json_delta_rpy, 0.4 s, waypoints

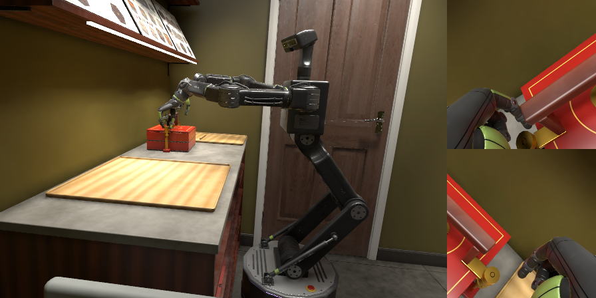R 667 -217 1032, 0 0 -100, 98 19 0, 22, tips 15 21 124, 16 73 125, 6 43 74, -10 40 66, -21 39 59. L 675 60 993, 0 0 -100, -100 -4 0, 12, tips 4 -29 125, 26 -68 125, 7 -44 70, -9 -39 63, -21 -39 56. Base. Camera 289 1425 1196, 7 -97 -22, -100 -8 4

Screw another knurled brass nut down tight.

{"right": {"position": {"x": 0.0, "y": 0.0, "z": 0.1}, "thumb": {"thumb_x": 0.1, "thumb_y": -0.2, "thumb_z": 0.1}, "index": {"index_x": 0.0, "index_y": -0.1, "index_z": 0.0}, "middle": {"middle_x": 0.0, "middle_y": 0.1, "middle_z": 0.2}, "ring": {"ring_x": 0.0, "ring_y": 0.3, "ring_z": -0.8}, "little": {"little_x": 0.4, "little_y": -0.2, "little_z": 0.0}}, "left": {"position": {"x": -0.1, "y": 0.0, "z": 0.1}, "grip": 0.04, "thumb": {"thumb_x": 11.4, "thumb_y": -7.6, "thumb_z": -2.2}, "index": {"index_x": -10.6, "index_y": 8.4, "index_z": -2.0}, "middle": {"middle_x": -0.1, "middle_y": -0.1, "middle_z": -0.6}, "ring": {"ring_x": 0.0, "ring_y": 0.0, "ring_z": -0.3}, "little": {"little_x": 0.2, "little_y": -0.5, "little_z": -0.4}}}
